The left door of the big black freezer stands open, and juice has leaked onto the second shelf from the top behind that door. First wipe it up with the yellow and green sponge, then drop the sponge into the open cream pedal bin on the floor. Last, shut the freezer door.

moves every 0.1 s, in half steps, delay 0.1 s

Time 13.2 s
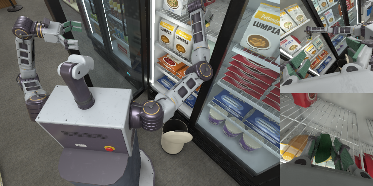C550 R615634527557558559572500430041e575644402 L432596421596526510506517402112e328667420

hold
hold
hold
hold
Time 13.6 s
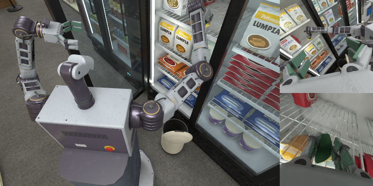C550 R615634527557558559572500430041e575644402 L432596421596526510506517402112e328667420

hold
hold
hold
hold
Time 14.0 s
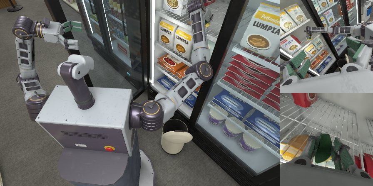C550 R615634527557558559572500430041e575644402 L432596421596526510506517402112e328667420

hold
hold
hold
hold
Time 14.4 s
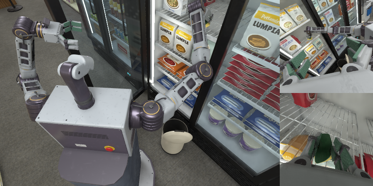C550 R615634527557558559572500430041e575644402 L432596421596526510506517402112e328667420

hold
hold
hold
hold
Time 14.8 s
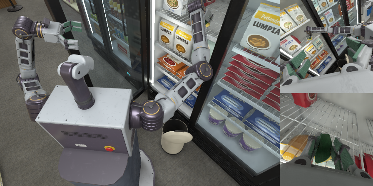C550 R615634527557558559572500430041e575644402 L432596421596526510506517402112e328667420

hold
R498498499500500500494
R495504503
R490512509
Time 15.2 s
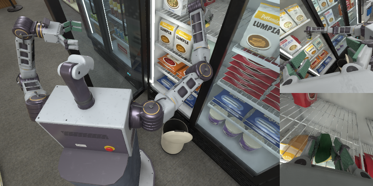C550 R615634527557558559572500430037e575644402 L432596421596526510506517402112e328667420

R484522517498500501500
R478528527e477490523
R467526540e465486532
R460520550501500502500e453478540
